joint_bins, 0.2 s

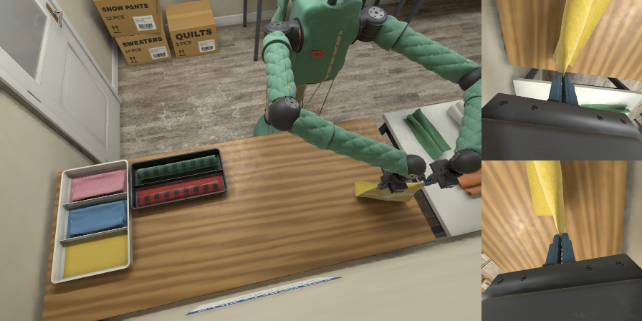R joints 105 19 -110 86 -75 76 -20, 848 38 242, 1 0 -100, 99 -11 1, 4. L joints 86 43 -82 90 86 -95 -50, 876 248 240, 0 0 -100, -99 12 0, 4. Torso joints 689. Base. Camera 1063 -653 1272, -42 10 -90, 23 97 1

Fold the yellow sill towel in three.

133 134 134 139 128 134 133 10 134 133 129 140 134 124 139 10 125 128 128 128
